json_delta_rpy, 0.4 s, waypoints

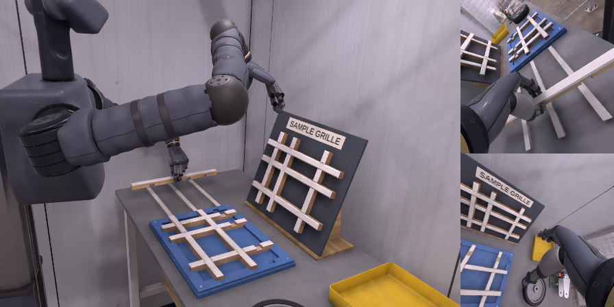R 554 11 492, 0 0 -100, 100 0 0, 96, tips 15 -12 123, 21 106 124, 4 106 125, -13 107 122, -28 104 102. L 390 582 58, -1 0 -100, -26 96 1, 17, tips 15 -30 124, 24 -62 125, 6 -62 125, -10 -43 56, -22 -42 51. Camera 209 -969 712, 25 91 -33, 97 -26 3

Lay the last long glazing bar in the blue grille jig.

{"right": {"position": {"x": -0.5, "y": -0.4, "z": 0.2}, "rotation": {"roll": 0.0, "pitch": -0.1, "yaw": 0.0}}, "left": {"position": {"x": 18.9, "y": -77.5, "z": 9.4}, "rotation": {"roll": 0.1, "pitch": -0.5, "yaw": 14.4}, "grip": 0.02, "thumb": {"thumb_x": 1.0, "thumb_y": -16.0, "thumb_z": -5.0}, "index": {"index_x": -1.4, "index_y": 8.4, "index_z": -2.2}, "middle": {"middle_x": -1.0, "middle_y": 8.0, "middle_z": -3.0}, "ring": {"ring_x": -0.1, "ring_y": -0.3, "ring_z": -0.3}, "little": {"little_x": 0.4, "little_y": 0.0, "little_z": 0.1}}}
